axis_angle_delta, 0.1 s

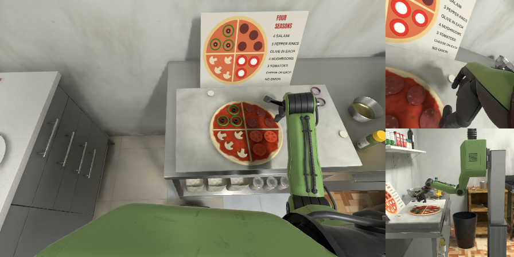R 539 -310 993, 1 0 -100, 87 -49 1, 26, tips 16 19 106, 16 74 108, 6 44 74, -10 40 66. Camera 114 4 1623, 47 3 -88, 7 -100 0

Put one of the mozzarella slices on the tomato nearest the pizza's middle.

position: 2.3 -1.4 -0.3; rotation: -0.01 0.40 -0.92 1.4; gripper: 2.5; thumb: 0.0 0.0 0.0; index: 0.0 0.0 0.0; middle: 0.0 -0.1 0.0; ring: 0.0 0.0 0.0
